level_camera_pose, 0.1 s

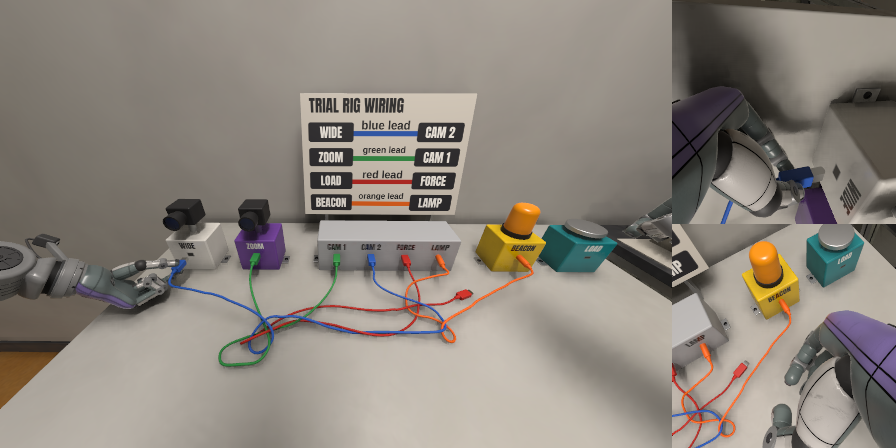R 346 150 215, -66 75 5, 62 50 61, 10, tips 17 29 106, 18 65 108, 6 43 74, -10 40 66. L -355 343 367, 78 4 62, 2 -100 5, 2, tips 17 -34 124, 16 -56 125, 7 -45 63, -10 -43 56. Base. Camera 393, 0 52 85, 100 0 0
R587538304434575505562550561010t500500500i500500500m500500500r500500500 L411586342578504562502400505002t500500500i500500500m500500500r500500500 B500500500

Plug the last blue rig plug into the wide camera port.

Rt500500499i500500499 L411586342578504562502400505000t501493498i501506498
